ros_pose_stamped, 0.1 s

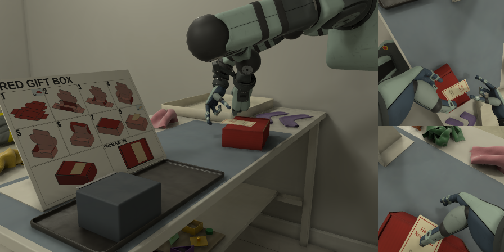R 549 -7 867, -69 32 -65, 72 25 -64, 81, tips 13 -10 103, 20 88 105, 5 89 105, -8 33 58. L 408 95 941, 65 -72 -24, 17 -18 97, 35, tips 12 -6 104, 12 -72 105, 5 -37 62, -8 -34 55. Base. Camera -219 1002 1123, 66 -72 -23, -74 -67 1
right_pose: {position: {x: 0.5491, y: -0.0071, z: 0.8669}, orientation: {x: -0.601, y: -0.681, z: 0.120, w: 0.400}}
right_gripper: {position: 0.0806}
right_thumb: {thumb_x: 0.0125, thumb_y: -0.0102, thumb_z: 0.1033}
right_index: {index_x: 0.0198, index_y: 0.0879, index_z: 0.1047}
right_middle: {middle_x: 0.0050, middle_y: 0.0893, middle_z: 0.1053}
right_ring: {ring_x: -0.0082, ring_y: 0.0325, ring_z: 0.0577}
left_pose: {position: {x: 0.4084, y: 0.0949, z: 0.9412}, orientation: {x: 0.735, y: 0.285, z: 0.220, w: 0.574}}
left_gripper: {position: 0.0355}
left_thumb: {thumb_x: 0.0123, thumb_y: -0.0065, thumb_z: 0.1044}
left_index: {index_x: 0.0124, index_y: -0.0723, index_z: 0.1051}
left_middle: {middle_x: 0.0048, middle_y: -0.0368, middle_z: 0.0620}
left_ring: {ring_x: -0.0081, ring_y: -0.0340, ring_z: 0.0552}
base: {forward: 0.0000, left: 0.0000, turn_left: 0.000}

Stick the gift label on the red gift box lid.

right_pose: {position: {x: 0.5456, y: -0.0072, z: 0.8647}, orientation: {x: -0.600, y: -0.687, z: 0.127, w: 0.389}}
right_gripper: {position: 0.0749}
right_thumb: {thumb_x: 0.0125, thumb_y: -0.0012, thumb_z: 0.1043}
right_index: {index_x: 0.0198, index_y: 0.0829, index_z: 0.1057}
right_middle: {middle_x: 0.0050, middle_y: 0.0843, middle_z: 0.1053}
right_ring: {ring_x: -0.0081, ring_y: 0.0339, ring_z: 0.0554}
left_pose: {position: {x: 0.4084, y: 0.0948, z: 0.9412}, orientation: {x: 0.736, y: 0.286, z: 0.220, w: 0.574}}
left_gripper: {position: 0.0352}
left_thumb: {thumb_x: 0.0124, thumb_y: -0.0066, thumb_z: 0.1044}
left_index: {index_x: 0.0127, index_y: -0.0731, index_z: 0.1057}
left_middle: {middle_x: 0.0048, middle_y: -0.0367, middle_z: 0.0615}
left_ring: {ring_x: -0.0081, ring_y: -0.0342, ring_z: 0.0546}
